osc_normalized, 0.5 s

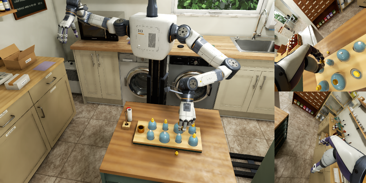R 379 -420 433, 0 0 -100, 100 0 0, 96, tips 15 -12 123, 21 106 124, 4 106 125, -13 107 122, -28 104 102. L 547 363 119, -1 0 -100, -96 -27 1, 8, tips 15 -34 124, 24 -56 125, 6 -56 125, -10 -42 56, -22 -42 51. Base. Camera 1286 469 818, -75 -36 -55, -42 91 -2

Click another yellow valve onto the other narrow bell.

[0.000, 0.000, 0.000, 0.000, 0.000, 0.000, -1.00, 0.000, 0.000, 0.000, 0.000, 0.000, 0.000, 0.000, 0.000, 0.000, 0.000, 0.000, 0.000, 0.000, 0.000, 0.000, 0.039, -0.027, -0.071, -0.011, -0.004, -0.016, 1.00, -0.006, 0.004, 0.001, 0.001, 0.002, -0.003, 0.002, 0.002, 0.005, 0.000, 0.000, 0.000, 0.000, 0.000, 0.000, 0.000, 0.000, 0.000]
